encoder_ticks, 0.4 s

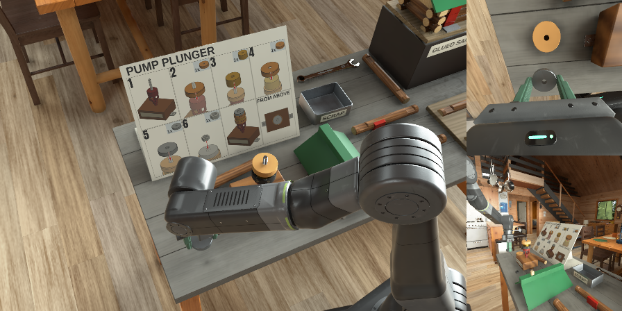R joints -45 32 85 0 64 55, 445 299 61, -1 -1 -100, -16 -99 1, 49. Torso joints 355. Base. Camera 42 487 952, 50 -33 -80, -55 -83 1
1530,2406,3010,2048,2780,2671,49,355,0,0,2048

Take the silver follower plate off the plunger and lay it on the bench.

1530,2447,3048,2046,2696,2672,64,355,0,0,2048
